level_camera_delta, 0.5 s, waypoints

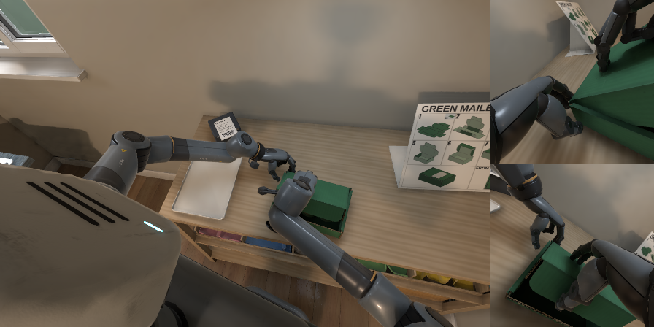R 65 750 382, 1 100 1, 44 -2 90, 84, tips 16 -3 124, 28 96 125, 6 98 124, -13 41 65. L 24 819 498, 20 93 -32, -90 5 -43, 37, tips 16 -20 123, 26 -73 125, 6 -73 124, -13 -40 67. Base. Camera 1649, -12 82 56, 99 15 0

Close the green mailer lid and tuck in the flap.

R497520500499495501484t500506501i500496501m500496501r500500494 L500500499500500500499t500500500i500503500r500500500 B500500500
